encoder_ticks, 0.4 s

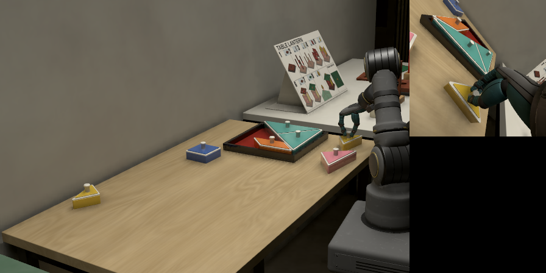R joints 58 25 -22 95 57 56 -98, 283 -428 850, 5 -5 -100, 98 -19 6, 9, tips 13 26 104, 18 47 106, 3 48 106. Torso joints 404. Base. Camera -189 1501 1497, 44 -84 -31, -89 -45 -4
2705,2334,1800,3128,2702,2683,935,9,13,26,104,18,47,106,3,48,106,404,0,0,2048

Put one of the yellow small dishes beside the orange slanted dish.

2705,2333,1800,3128,2701,2683,935,0,14,34,102,17,42,104,3,44,104,404,0,0,2048
